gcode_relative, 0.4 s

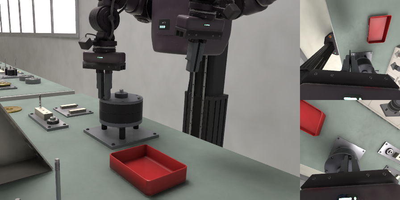R 464 76 135, 0 0 -100, 53 -85 0, 9. L 333 286 231, -4 -17 -98, 98 -21 -1, 5. Base. Camera 855 725 293, -64 -74 -22, -76 65 4

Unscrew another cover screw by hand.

T1 G91 G1 X-0.2 Y-0.3 Z-0.1 A0.1 B-0.2 C36.3 S6.5
T2 G91 G1 X0.0 Y0.0 Z0.0 A0.0 B0.0 C0.0 S0.0
